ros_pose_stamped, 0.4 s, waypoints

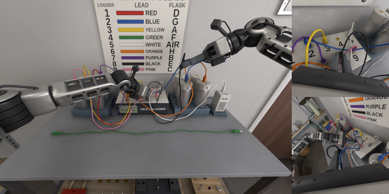R 531 -167 1083, 18 86 -49, 87 -37 -32, 11. L 631 -27 902, 61 -47 -64, -60 -80 0, 11. Base. Head -3 31. Camera 129 -4 1193, 85 -4 -52, -4 -100 0
right_pose: {position: {x: 0.5306, y: -0.1675, z: 1.0829}, orientation: {x: -0.760, y: -0.407, z: -0.327, w: 0.388}}
right_gripper: {position: 0.0109}
left_pose: {position: {x: 0.6309, y: -0.0270, z: 0.9022}, orientation: {x: 0.858, y: -0.287, z: 0.402, w: 0.136}}
left_gripper: {position: 0.0109}
base: {forward: 0.0000, left: 0.0000, turn_left: 0.000}
head: {pan: -0.044, tilt: 0.550}

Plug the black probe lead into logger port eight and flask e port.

right_pose: {position: {x: 0.5306, y: -0.1277, z: 1.1021}, orientation: {x: -0.720, y: -0.409, z: -0.312, w: 0.465}}
right_gripper: {position: 0.0000}
left_pose: {position: {x: 0.6315, y: -0.0259, z: 0.9011}, orientation: {x: 0.860, y: -0.288, z: 0.399, w: 0.133}}
left_gripper: {position: 0.0000}
base: {forward: -0.0002, left: -0.0001, turn_left: -0.001}
head: {pan: -0.042, tilt: 0.551}
